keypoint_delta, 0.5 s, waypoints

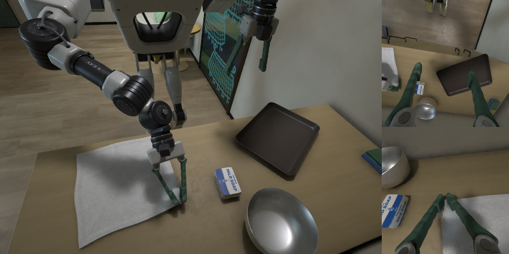R 1 531 206, 31 65 -70, -91 1 -40, 6. L 212 319 583, 0 100 0, 96 0 28, 124. Camera 1429, 5 73 68, 100 -7 0

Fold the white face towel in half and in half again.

R477429557495501499506501503 L500500500
